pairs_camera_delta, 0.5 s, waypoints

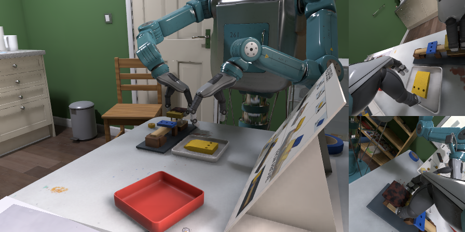R 15 -19 993, 1 95 30, 89 13 -44, 51, tips 15 12 124, 22 78 125, 4 78 125. L 102 9 826, 2 95 31, 93 -13 35, 74, tips 15 -2 124, 21 -91 125, 4 -91 125. Base. Camera 1098, -2 -95 -30

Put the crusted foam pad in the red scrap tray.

R: position x=+0 y=-15 z=-5 grip=-14 thumb thumb_x=+1 thumb_y=+19 thumb_z=-2 index index_x=+0 index_y=-11 index_z=-1 middle middle_x=+0 middle_y=-7 middle_z=-1 | L: grip=+1 thumb thumb_x=+0 thumb_y=+0 thumb_z=+0 index index_x=+0 index_y=+0 index_z=+0 middle middle_x=+0 middle_y=+0 middle_z=+0
